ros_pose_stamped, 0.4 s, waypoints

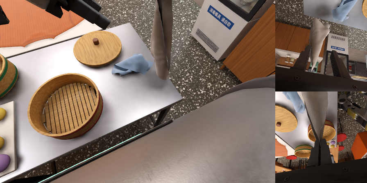R 367 -224 1161, -1 50 -86, -100 -2 -1, 2. L 374 -66 1140, 1 -64 -76, 100 2 0, 45. Base. Head -25 62. Camera 98 -27 1304, 43 -20 -88, -42 -91 0
right_pose: {position: {x: 0.3668, y: -0.2245, z: 1.1610}, orientation: {x: -0.691, y: 0.675, z: 0.184, w: 0.184}}
right_gripper: {position: 0.0018}
left_pose: {position: {x: 0.3737, y: -0.0660, z: 1.1397}, orientation: {x: 0.658, y: 0.670, z: -0.240, w: 0.245}}
left_gripper: {position: 0.0446}
base: {forward: 0.0000, left: 0.0000, turn_left: 0.000}
head: {pan: -0.435, tilt: 1.082}

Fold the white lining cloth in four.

right_pose: {position: {x: 0.3662, y: -0.2154, z: 1.1778}, orientation: {x: -0.688, y: 0.675, z: 0.188, w: 0.190}}
right_gripper: {position: 0.0004}
left_pose: {position: {x: 0.3736, y: -0.0431, z: 1.1384}, orientation: {x: 0.639, y: 0.651, z: -0.287, w: 0.293}}
base: {forward: -0.0003, left: 0.0000, turn_left: 0.000}
